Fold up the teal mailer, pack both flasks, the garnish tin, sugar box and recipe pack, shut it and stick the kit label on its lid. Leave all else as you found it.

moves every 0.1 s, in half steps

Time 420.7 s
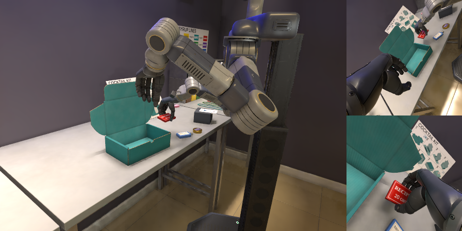C518 R494589528487599511423483562053t514506624i521574625m504574625r488574622l472587610e589577537 L488541425497600508533508406029t515475624i521431626m504431625r488430621l473428609e556537387

R456498425491504493500
R458498427491502491500e471444392
R458498427491502491500
R456498427491504491500e461432413
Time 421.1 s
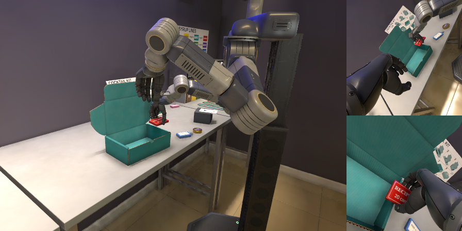C518 R484589511495600505424493565053t514506624i521574625m504574625r488574622l472587610e582565513 L488541425497600508533508406029t515475624i521431626m504431625r488430621l473428609e556537387

R453504429493504493500
R453510431492502495500
R459514451
R469516471498500500500
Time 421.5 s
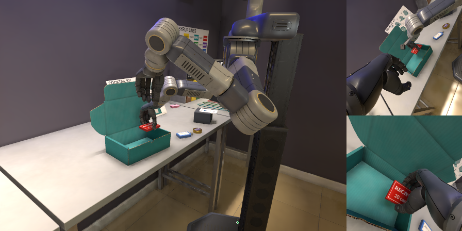C518 R474592498499600502425498566053t514506624i521574625m504574625r488574622l472587610e572553502 L487541425497600508533508406029t515475624i521431626m504431625r488430621l473428609e556537387

R487510489498500500500
R498502498
hold
hold
